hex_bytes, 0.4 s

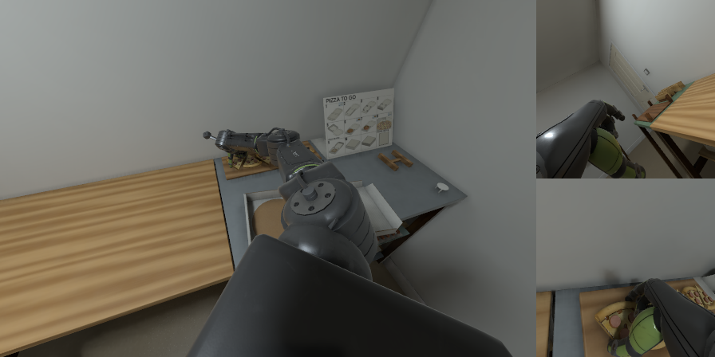R -162 599 717, -13 99 5, 40 0 92, 48, tips 15 4 125, 15 89 126, 6 44 69, -10 40 61, -21 40 55. L -515 444 -142, -70 71 13, 69 71 -13, 57, tips 15 2 125, 15 -96 126, 6 -44 74, -10 -40 66, -21 -39 60. Base. Head -64 46. Camera 1446, 0 71 70, 100 0 0

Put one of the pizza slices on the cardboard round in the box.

7F77FC823800800800A9B80081C8057F67D77FC8008017E380180C7FB7F68007EF7FB80080080080080068C800800800800800800800800800800800800800800800800800800800800
